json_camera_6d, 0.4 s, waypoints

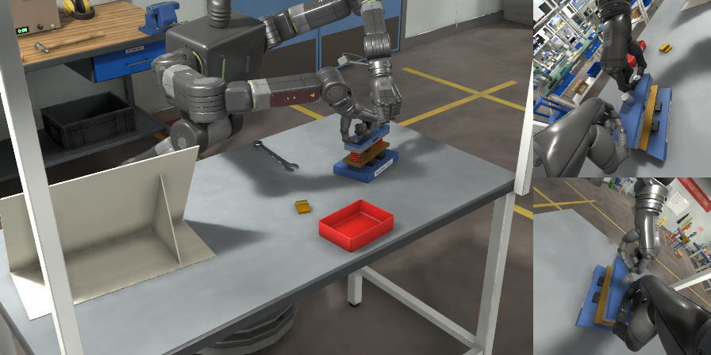R 239 -93 1861, 3 88 48, 81 -30 50, 1, tips 18 35 105, 19 58 107, 7 44 66, -10 41 58, -21 40 52. L 315 -143 1948, 4 88 48, -11 -47 87, 1, tips 17 -35 105, 19 -58 107, 7 -44 66, -10 -41 58, -21 -40 53. Base. Camera 909, -4 -88 -47
{"right": {"position": [0.239, -0.093, 1.861], "rotation": [-0.588, -0.368, 0.720, 0.808, -0.304, 0.505], "gripper": 0.001, "thumb": [0.018, 0.035, 0.105], "index": [0.019, 0.058, 0.107], "middle": [0.007, 0.044, 0.066], "ring": [-0.010, 0.041, 0.058], "little": [-0.021, 0.040, 0.052]}, "left": {"position": [0.315, -0.143, 1.948], "rotation": [-0.993, 0.089, -0.075, -0.108, -0.472, 0.875], "gripper": 0.001, "thumb": [0.017, -0.035, 0.105], "index": [0.019, -0.058, 0.107], "middle": [0.007, -0.044, 0.066], "ring": [-0.010, -0.041, 0.058], "little": [-0.021, -0.040, 0.053]}, "base": [0.000, 0.000, 0.000]}

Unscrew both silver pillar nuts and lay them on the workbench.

{"right": {"position": [0.240, -0.093, 1.863], "rotation": [-0.947, -0.126, 0.296, 0.320, -0.463, 0.827], "gripper": 0.001, "thumb": [0.018, 0.039, 0.103], "index": [0.020, 0.053, 0.105], "middle": [0.007, 0.045, 0.063], "ring": [-0.010, 0.042, 0.056], "little": [-0.021, 0.041, 0.052]}, "left": {"position": [0.315, -0.145, 1.950], "rotation": [-0.750, 0.342, -0.566, -0.660, -0.331, 0.675], "gripper": 0.000, "thumb": [0.018, -0.038, 0.103], "index": [0.020, -0.053, 0.104], "middle": [0.007, -0.045, 0.063], "ring": [-0.010, -0.042, 0.057], "little": [-0.021, -0.040, 0.052]}, "base": [0.000, 0.000, 0.000]}
